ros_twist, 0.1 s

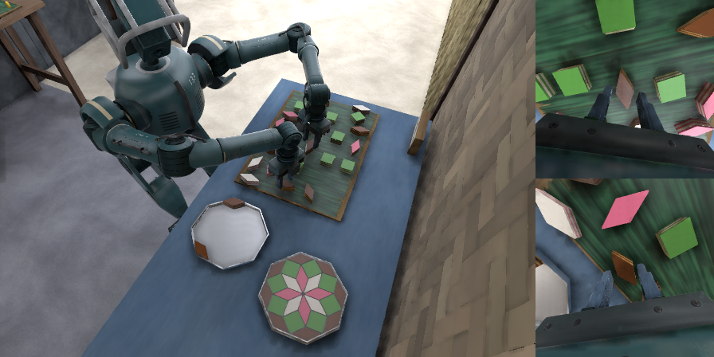R 493 67 50, 0 0 -100, 14 99 0, 41. L 461 264 51, 0 0 -100, -98 19 0, 41. Base. Camera 844 -456 902, -38 47 -80, 78 63 0

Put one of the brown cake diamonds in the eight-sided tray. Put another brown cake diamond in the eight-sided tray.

right_twist: {linear: {x: 0.000, y: 0.000, z: -0.037}, angular: {x: 0.00, y: 0.00, z: 0.00}}
right_gripper: {position: 0.041}
left_twist: {linear: {x: -0.001, y: 0.002, z: -0.037}, angular: {x: 0.00, y: 0.00, z: 0.00}}
left_gripper: {position: 0.041}
cmd_vel: {linear: {x: 0.000, y: 0.000}, angular: {z: 0.00}}
